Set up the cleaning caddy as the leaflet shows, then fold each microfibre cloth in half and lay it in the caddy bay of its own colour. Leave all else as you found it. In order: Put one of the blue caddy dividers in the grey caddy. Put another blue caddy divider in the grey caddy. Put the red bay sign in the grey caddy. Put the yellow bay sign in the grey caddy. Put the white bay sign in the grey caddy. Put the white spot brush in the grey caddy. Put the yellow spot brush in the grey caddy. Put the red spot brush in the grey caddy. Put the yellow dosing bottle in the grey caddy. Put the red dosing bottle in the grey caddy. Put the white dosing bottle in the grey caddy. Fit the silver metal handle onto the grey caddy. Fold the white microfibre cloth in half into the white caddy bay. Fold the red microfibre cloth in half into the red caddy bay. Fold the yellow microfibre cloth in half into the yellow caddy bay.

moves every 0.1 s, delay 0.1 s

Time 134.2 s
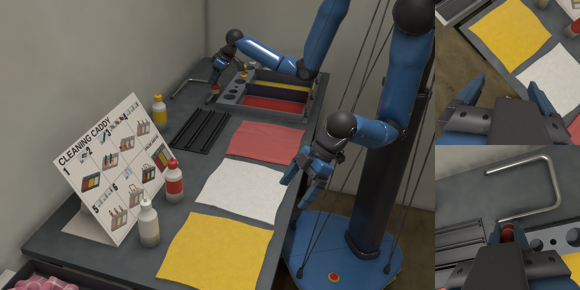C534 R497694671461591517541501591027e591663628 L549682463453586483466500594094e632664521

R535501517500507500500
R530503514500505500500
R521506509
R511508505
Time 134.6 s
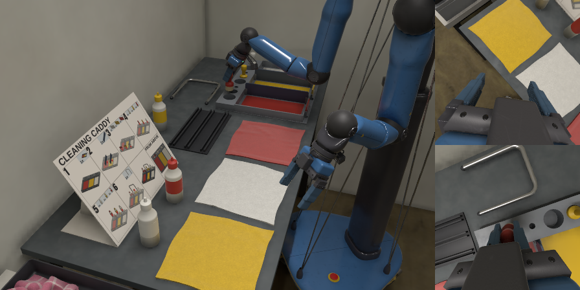C534 R511694677463591520548501587027e598664625 L549682463453586483466500594094e632664521

R504505502
R501502501
hold
hold
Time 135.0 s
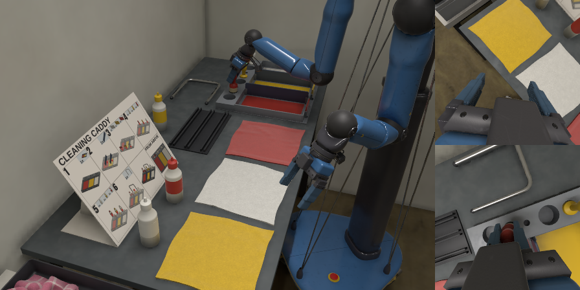C534 R514697679463591520549500587027e600664624 L549682463453586483466500594094e632664521

hold
R500499501
R500499502
R500501502
R500503501
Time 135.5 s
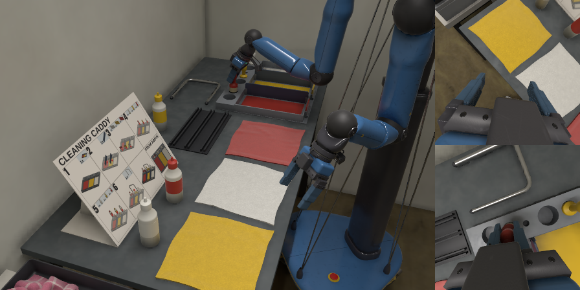C534 R514697679463591520549500587027e600664624 L549682463453586483466500594094e632664521

R500504500
R501505500
R501505500
R500504500
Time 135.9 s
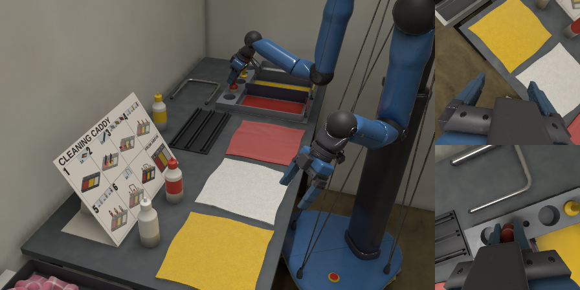C534 R514699679463591520549500587027e601664624 L549682463453586483466500594094e632664521

R500504500
R500504500
R500504501
R500504501
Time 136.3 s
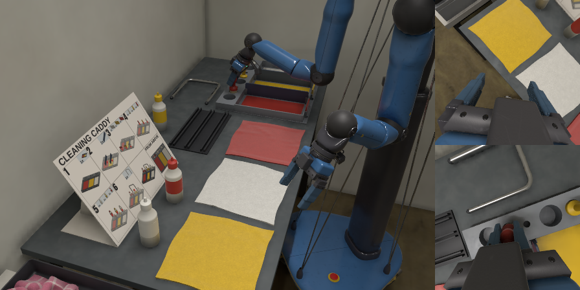C534 R514701680463591520549500587027e601664624 L549682463453586483466500594094e632664521

R500504500
R500504500
R500504500
R500504500
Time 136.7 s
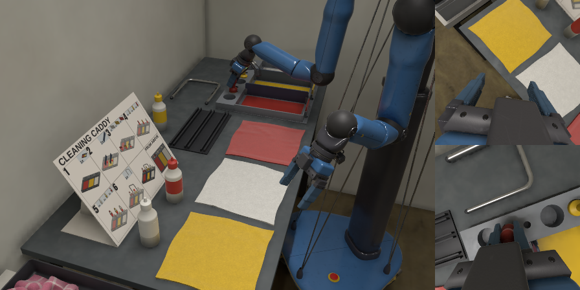C534 R514703680463591520549500587027e601664624 L549682463453586483466500594094e632664521

R500504500
R501504500
R501504500
R500503500
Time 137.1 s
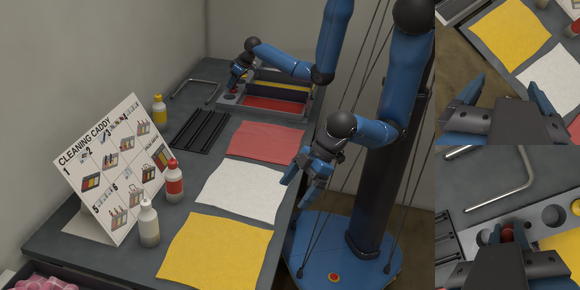C534 R514705680463591520549500587027e601664624 L549682463453586483466500594094e632664521

R500500500
hold
hold
hold
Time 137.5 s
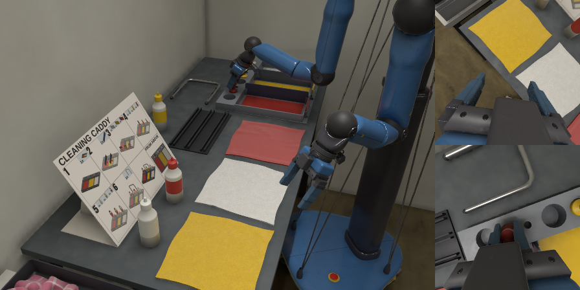C534 R514705680463591520549500587027e601664624 L549682463453586483466500594094e632664521

hold
hold
R500500500500500500528
hold
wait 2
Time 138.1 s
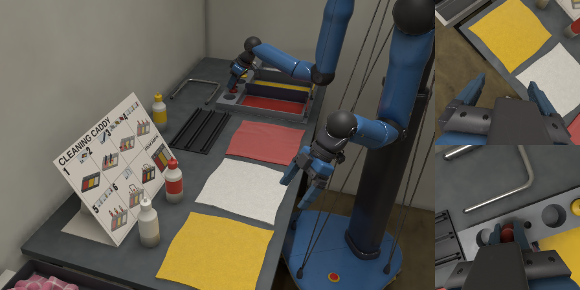C534 R514705680463591520549500587027e601664624 L549682463453586483466500594094e632664521

hold
hold
hold
hold
R503492499
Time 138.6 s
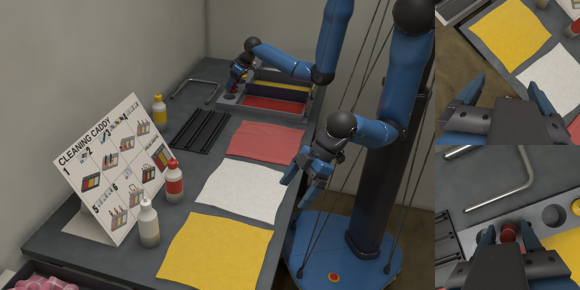C534 R514705680463591520549500587055e601664624 L549682463453586483466500594094e632664521

R505482497
R506473495
R505468492
R495471483500498500500
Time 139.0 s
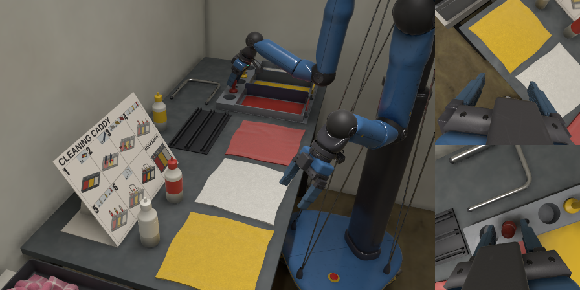C534 R516696678463591521549500587055e602664623 L549682463453586483466500594094e632664521

R484477473500494501500
R477484467500493501500
R474489466500493501500
R473491465500492502500
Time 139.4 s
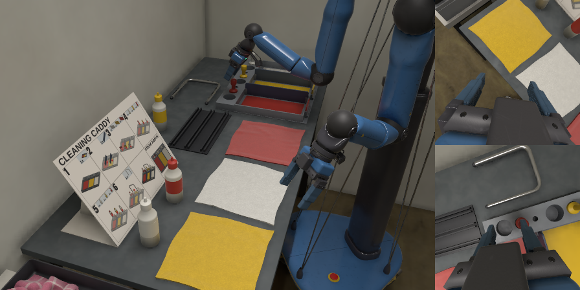C534 R510687668461590518543500590055e600664624 L549682463453586483466500594094e632664521

R473492464500492502500
R473491466500492502500
R473491468500492501500
R473492468500492501500
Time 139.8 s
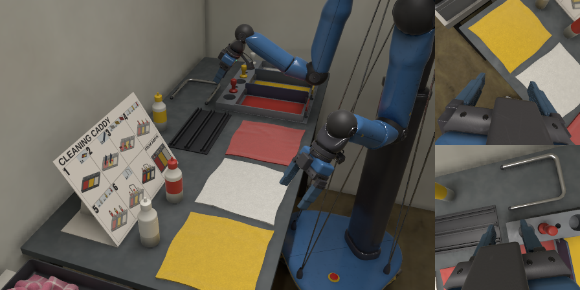C534 R497683650456589513531501595055e592663624 L549682463453586483466500594094e632664521

R473493467500492502500
R473492465500492502500
R474490465500492502500
R473490467500492502500
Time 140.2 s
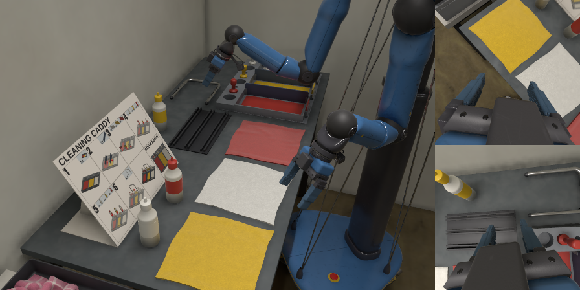C534 R484679635453588509519500598055e583661623 L549682463453586483466500594094e632664521

R471490469500492502500
R468492471500493501500
R465494473500494501500
R464496477500495501500
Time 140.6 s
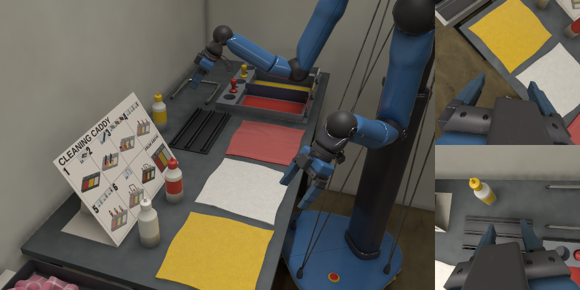C534 R473676623451587504509500600055e574659621 L549682463453586483466500594094e632664521

R464498480500495500500
R466499483500496500500
R470499486500497501500
R478499490500498501500
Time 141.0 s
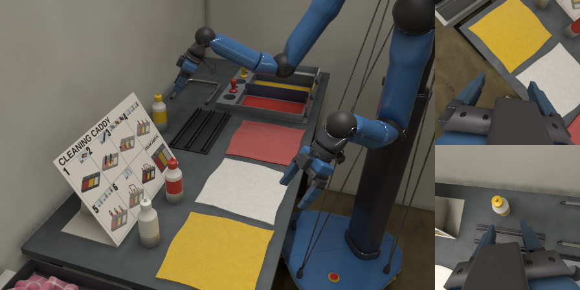C534 R456675614451587501502500600055e560652618 L549682463453586483466500594094e632664521

R487499495500498500500
R494500498
hold
hold
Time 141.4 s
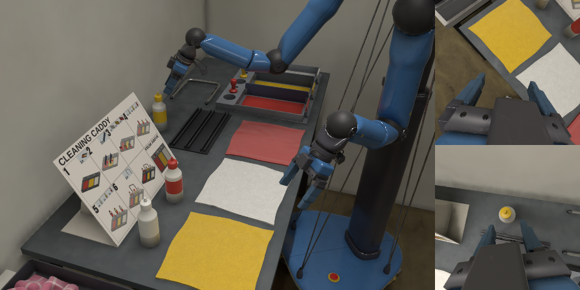C534 R450675611451587500499500600055e554649617 L549682463453586483466500594094e632664521

hold
hold
R496502500
R493506500
R489509500
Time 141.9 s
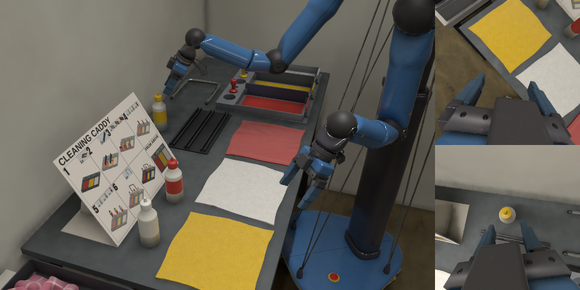C534 R448676611450587500499500600055e553648617 L549682463453586483466500594094e632664521

R486512500
R485513500
R484514501
R485514500
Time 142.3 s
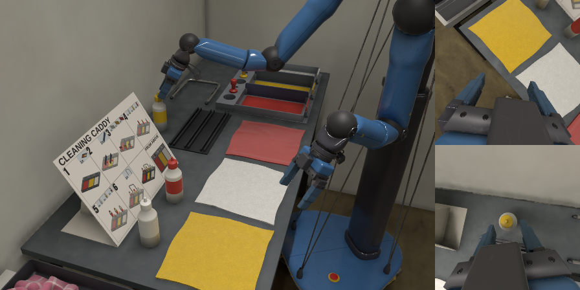C534 R443680611451587500499500600055e550646617 L549682463453586483466500594094e632664521

R487512499
R492509499
R496505500
R498502500
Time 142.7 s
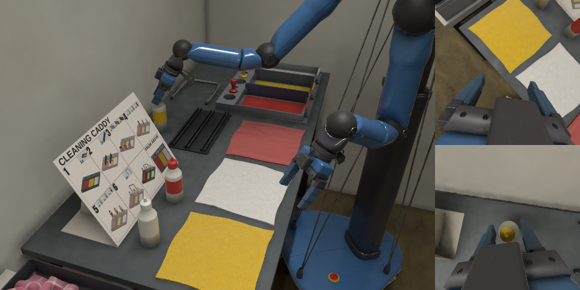C534 R437686611451587500499500600055e546642617 L549682463453586483466500594094e632664521

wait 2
R500500500500500500460
R500500500500500500460
R500500500500500500460
hold
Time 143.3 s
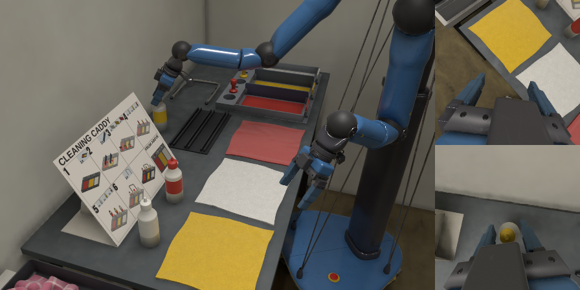C534 R437687611450587500499500600055e545642617 L549682463453586483466500594094e632664521

R501499500499500500460
R501499500499500500465
hold
hold
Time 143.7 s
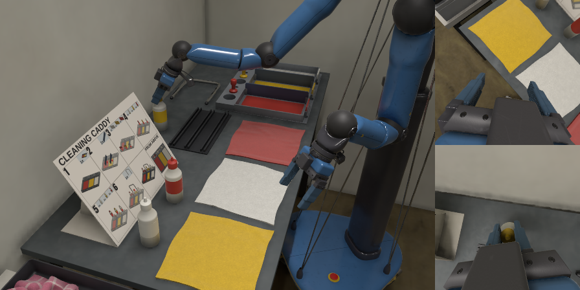C534 R437687611450587499499501600029e545642617 L549682463453586483466500594094e632664521

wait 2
R501492500
R502484501
R505475505
R509472510500501500500
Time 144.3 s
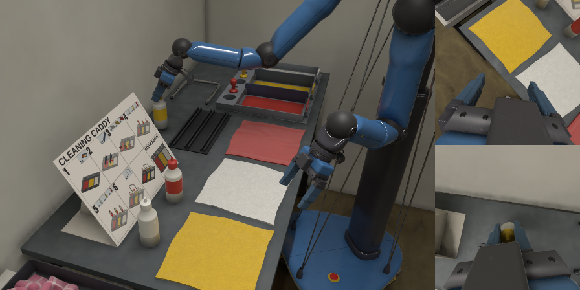C534 R437682611451587499499501600029e546642617 L549682463453586483466500594094e632664521

R514480519500504500500
R519491529501507500500
R521497534500507500500
R522499534500507500500
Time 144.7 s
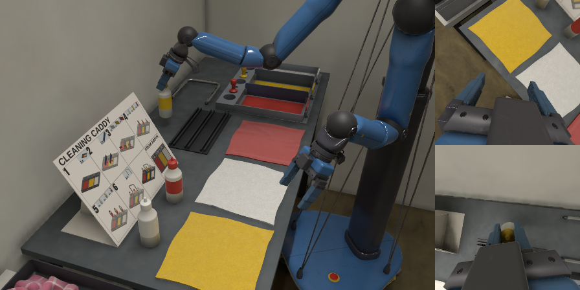C534 R444675621450587503506500600029e551647621 L549682463453586483466500594094e632664521

R522500534500507500500
R522500534500507500500
R521500534500507500500
R521501533501507500500
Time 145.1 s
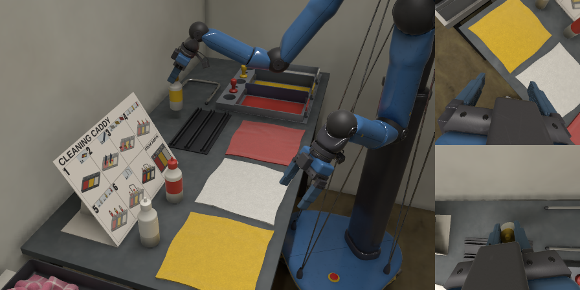C534 R454675636451587508516501599029e559652626 L549682463453586483466500594094e632664521

R521501534501507500500
R520500536500507500500
R520499537500507499500
R521499535500507499500
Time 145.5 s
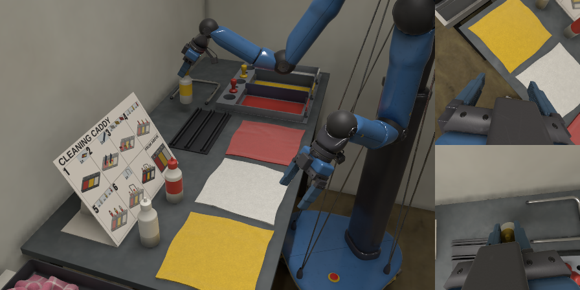C534 R462675650451586513526500597029e564654629 L549682463453586483466500594094e632664521

R522499534500507500500
R523500533500507500500
R522499533500507500500
R522498534501508500500
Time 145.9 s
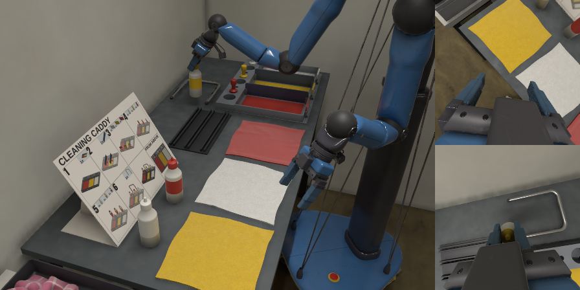C534 R472675665453587517536501593029e569656633 L549682463453586483466500594094e632664521

R521499535501508500500
R521499535500507500500
R521499534500507500500
R521500534500507500500
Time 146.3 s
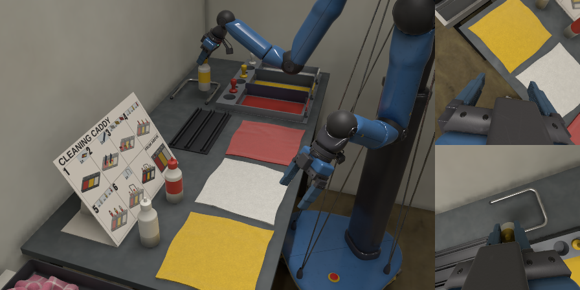C534 R483674682456587523547501588029e574657637 L549682463453586483466500594094e632664521

R521500534500507499500
R522500535500507499500
R525499532500507500500
R529499528501507500500
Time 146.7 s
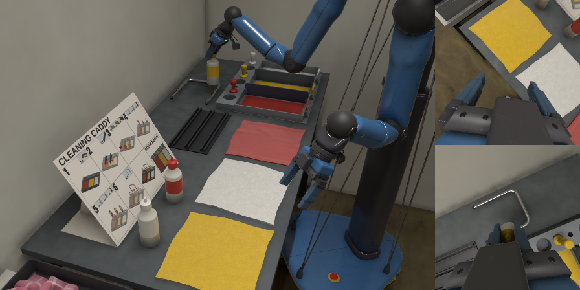C534 R493674698459587527556501583029e577657641 L549682463453586483466500594094e632664521

R533499521501507500500
R536499515500507500500
R538499509500506500500
R538499506500506500500
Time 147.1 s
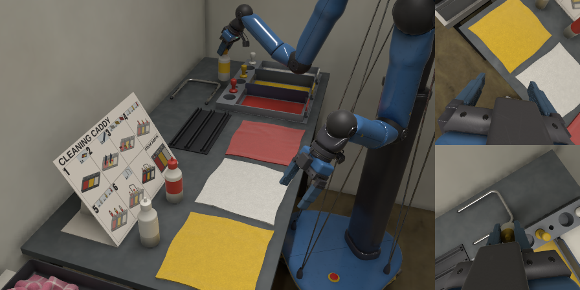C534 R506674706461587531564501577029e583659640 L549682463453586483466500594094e632664521

R535501504500505500500
R529504503500504499500
R518507501500503499500
R508509500
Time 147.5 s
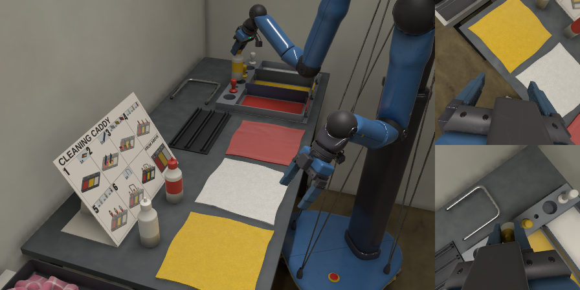C534 R522675708464587534570500572029e592662635 L549682463453586483466500594094e632664521

R503506500
hold
hold
hold
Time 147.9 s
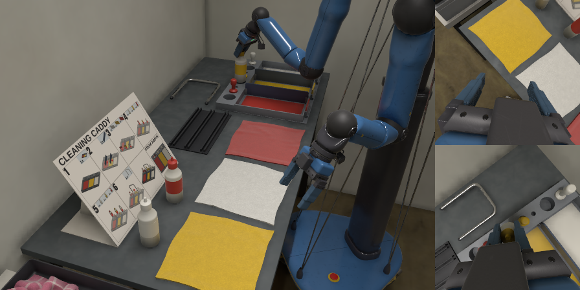C534 R523677708465587535570500571029e592662635 L549682463453586483466500594094e632664521

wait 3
R500500499
R500501498
R501502498
R501503499
R500504500
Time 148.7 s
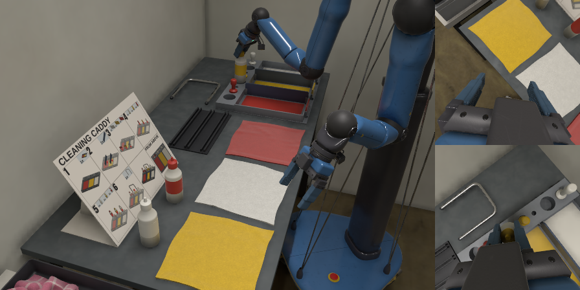C534 R523678707465587535570500571029e593662634 L549682463453586483466500594094e632664521

R500504500
R500504500
R500504500
R500504500
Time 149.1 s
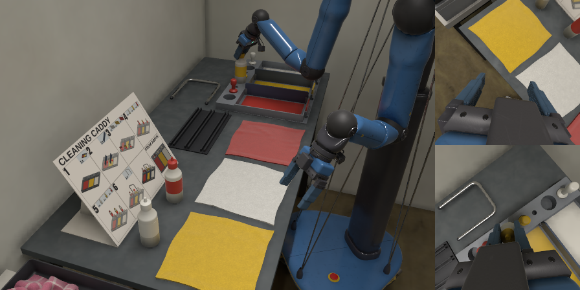C534 R523680707465587535570500571029e594662633 L549682463453586483466500594094e632664521

R500505500
R501505500
R501504500
R500504499
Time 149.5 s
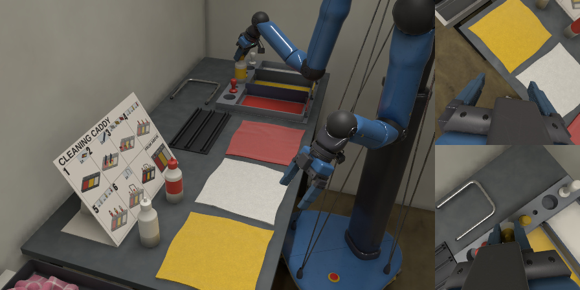C534 R523682707465587535570500571029e594663633 L549682463453586483466500594094e632664521

R500505499
R500505499
R501504500
R501504500
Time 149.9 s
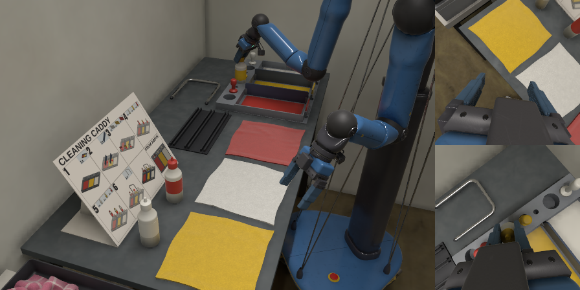C534 R523684707465587535570500571029e595663632 L549682463453586483466500594094e632664521

R501505500
R501504500
R500500500
hold
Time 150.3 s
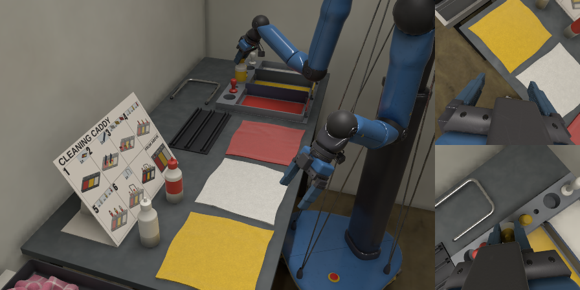C534 R523685707464587535570500571029e595663632 L550682463453586483466500594094e632664521

hold
hold
hold
hold
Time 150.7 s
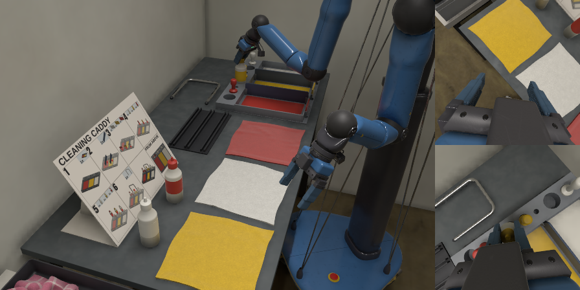C534 R523685707465587534570500571029e595663632 L549682463453586483466500594094e632664521

R500500500500500500526
hold
hold
hold
hold
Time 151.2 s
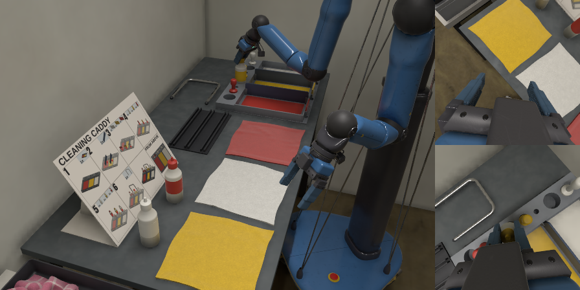C534 R523685707465587535570500571034e595663632 L549682463453586483466500594094e632664521

hold
hold
hold
R503491498
R505481496
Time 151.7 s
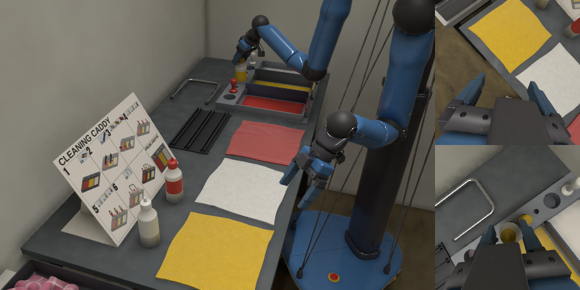C534 R523686707465587535570500571055e595663632 L549682463453586483466500594094e632664521

R506473493
R507468488500499500500
R503474477500495500500
R497484466500492501500
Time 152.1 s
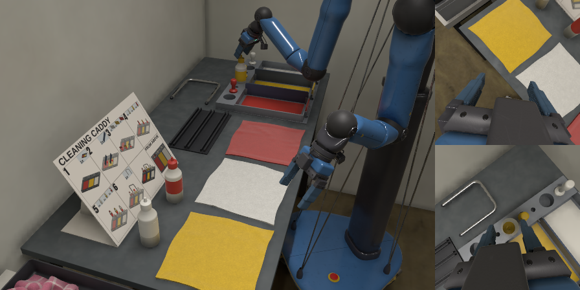C534 R526674703464587535570500572055e595663632 L549682463453586483466500594094e632664521

R493492459500490501500
R491498456501488501500
R491499455501488501500
R491499454500488501500
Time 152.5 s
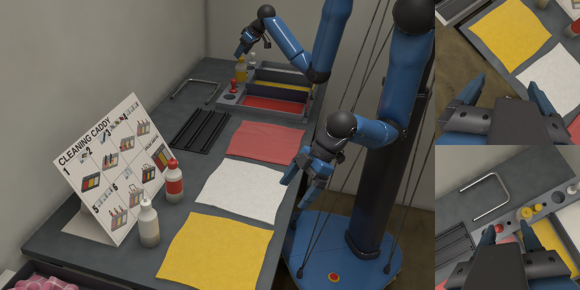C534 R523670684458586529556500583055e601664624 L549682463453586483466500594094e632664521

R490499455500488501500
R489499456500488501500
R489500456500488501500
R490501456499488501500
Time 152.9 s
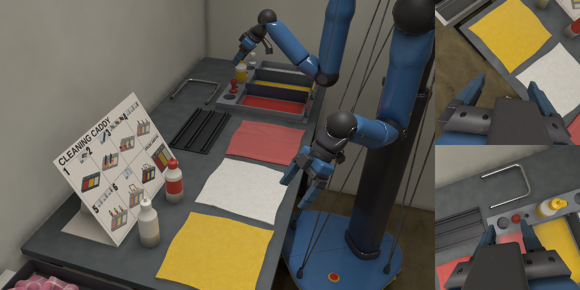C534 R519669664452585522541500591055e607664620 L549682463453586483466500594094e632664521

R490501456499488501500
R489501456500488501500
R488500455500488501500
R488501454500488501500
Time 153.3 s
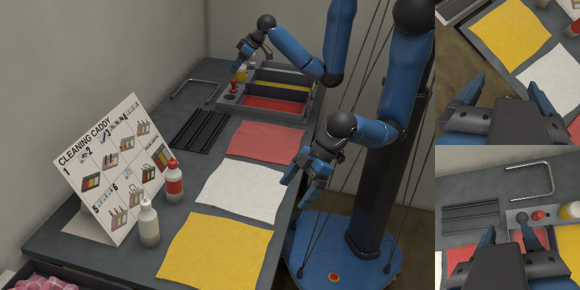C534 R514670646448585514526500597055e609664620 L549682463453586483466500594094e632664521

R488501455500488501500
R488501457500488501500
R488501457499489501500
R488502457499490501500
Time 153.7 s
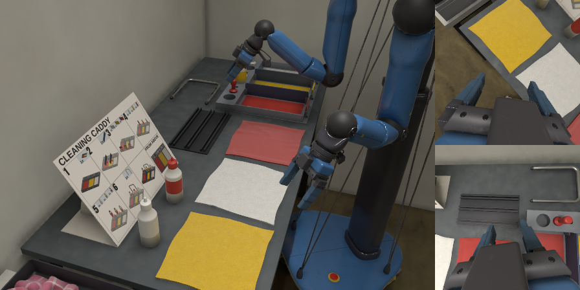C534 R509670624446584504506499600055e608664621 L549682463453586483466500594094e632664521

R488503456499490501500
R488503456499490500500
R487503456500490500500
R487504456500490501500
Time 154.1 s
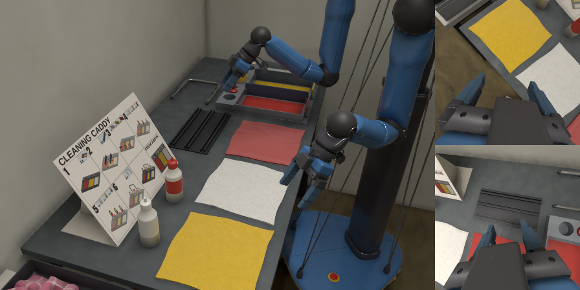C534 R503672605445583495491500600055e602664621 L549682463453586483466500594094e632664521

R486503456499490501500
R486503457499490501500
R486503457499490501500
R486503456499490501500
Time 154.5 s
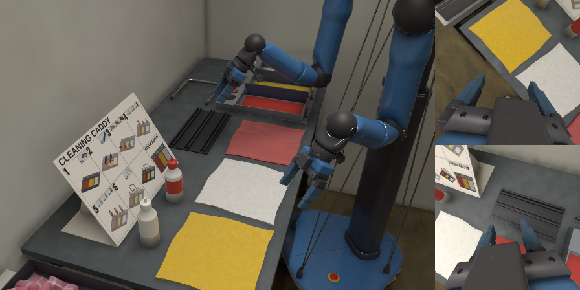C534 R498673588445583488478500598055e596663618 L549682463453586483466500594094e632664521

R486502456499490500500
R487502458500490500500
R488502463500491501500
R489502469499493501500
